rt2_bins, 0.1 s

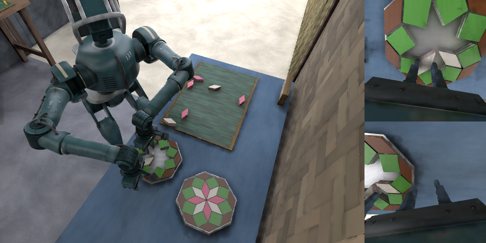R 554 -225 64, 0 0 -100, 61 -79 0, 41. L 447 -96 41, 0 0 -100, 36 -93 0, 28. Base. Camera 916 -308 902, -45 39 -80, 66 75 0

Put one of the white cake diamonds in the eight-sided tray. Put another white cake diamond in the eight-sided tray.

0 128 128 128 128 128 128 160 128 128 128 128 128 128 204 128 128 128
